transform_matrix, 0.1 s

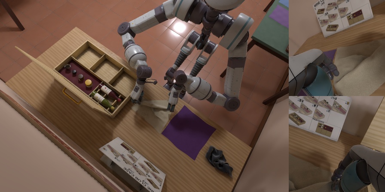R 698 -95 887, 2 23 -97, 100 -9 -1, 0, tips 21 45 154, 30 63 155, 5 59 154. L 561 99 868, 3 1 -100, -87 -50 -3, 55, tips 21 -21 153, 30 -96 154, 6 -96 155. Base. Camera 1156 166 2197, -36 -18 -91, -59 80 8
right matrix: 0.090 0.996 0.016 0.698 0.969 -0.092 0.229 -0.095 0.230 -0.005 -0.973 0.887; gripper: 0.000; thumb: 0.021 0.045 0.154; index: 0.030 0.063 0.155; middle: 0.005 0.059 0.154
left matrix: 0.496 -0.868 0.029 0.561 -0.868 -0.496 0.011 0.099 0.005 -0.030 -1.000 0.868; gripper: 0.055; thumb: 0.021 -0.021 0.153; index: 0.030 -0.096 0.154; middle: 0.006 -0.096 0.155
base: 0.000 0.000 0.000

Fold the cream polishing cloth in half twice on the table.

right matrix: 0.092 0.996 0.017 0.698 0.967 -0.094 0.238 -0.095 0.238 -0.006 -0.971 0.887; thumb: 0.023 0.061 0.149; index: 0.029 0.052 0.151; middle: 0.006 0.056 0.152
left matrix: 0.533 -0.846 0.010 0.553 -0.846 -0.533 0.010 0.095 -0.003 -0.014 -1.000 0.859; thumb: 0.021 -0.020 0.153; index: 0.030 -0.096 0.155
